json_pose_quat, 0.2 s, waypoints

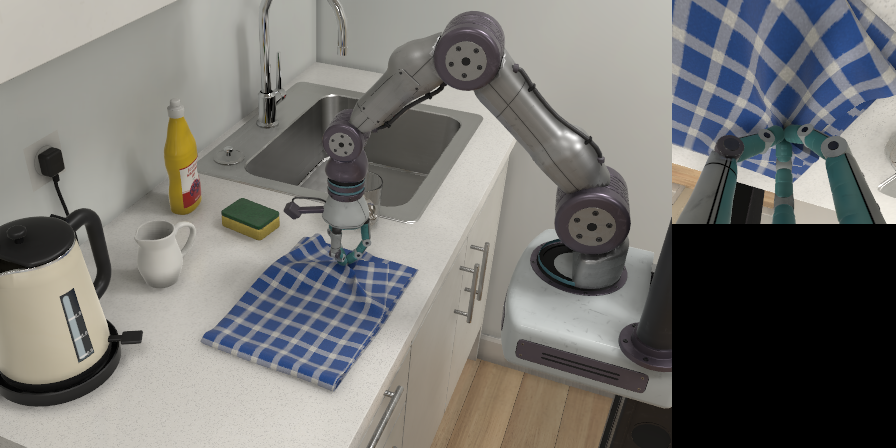R 427 52 42, -1 0 -100, -4 -100 0, 1, tips 0 -7 121, 6 4 121, -6 4 121. Camera 38 1003 781, 33 -77 -55, -92 -40 1
{"arm": {"position": [0.427, 0.052, 0.042], "rotation": [0.001, 1.000, -0.020, -0.003], "gripper": 0.001, "thumb": [0.000, -0.007, 0.121], "index": [0.006, 0.004, 0.121], "middle": [-0.006, 0.004, 0.121]}}

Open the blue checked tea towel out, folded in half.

{"arm": {"position": [0.428, 0.049, 0.025], "rotation": [0.002, 1.000, -0.020, -0.003], "gripper": 0.000, "thumb": [0.000, -0.001, 0.118], "index": [-0.004, -0.002, 0.115], "middle": [0.003, -0.002, 0.115]}}
